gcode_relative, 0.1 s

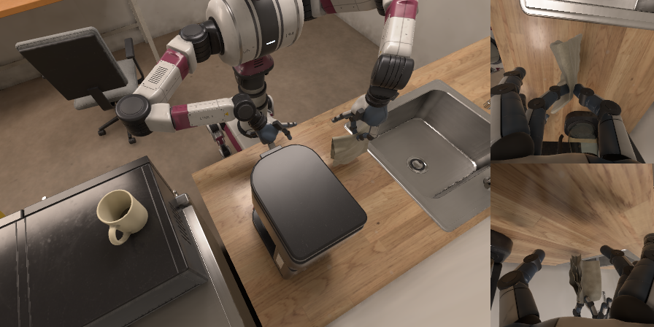R 491 -107 975, 44 48 -76, -74 67 0, 89, tips 0 -54 145, 23 102 129, 0 53 146, -23 100 131. L 615 67 1085, 1 0 -100, 100 2 1, 0, tips 0 10 145, 23 -77 145, 0 -8 146, -23 -85 142. Camera 886 -437 1723, -47 20 -86, 46 88 -5

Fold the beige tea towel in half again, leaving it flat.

T1 G91 G1 X0.0 Y0.0 Z0.0 A0.0 B0.0 C0.0 S89.5
T2 G91 G1 X-8.1 Y-0.4 Z-6.9
